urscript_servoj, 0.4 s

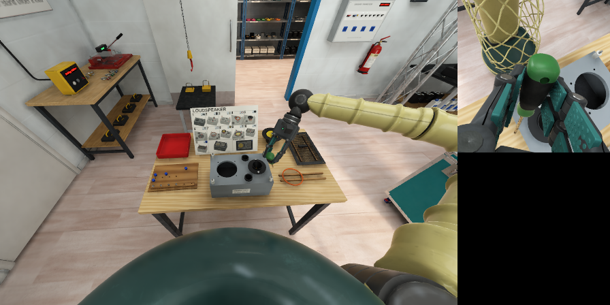R joints 102 66 76 121 -51 -81 -85, 523 -223 295, -42 42 -81, 71 70 -1, 32. Torso joints 748. Base. Head -5 48. Camera 128 -8 775, 67 -6 -74, -9 -100 0
servoj([1.7855, 1.1559, 1.3308, 2.1083, -0.8874, -1.4177, -1.4822])
rq_move(182)
set_torso([0.748])
set_base([0.000, 0.000, 0.0000])
set_head([-0.0873, 0.8385])

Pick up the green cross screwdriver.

servoj([1.6704, 0.9359, 1.3960, 1.9022, -0.5534, -1.6508, -1.7402])
rq_move(255)
set_torso([0.750])
set_base([0.000, 0.000, 0.0003])
set_head([-0.0862, 0.8383])
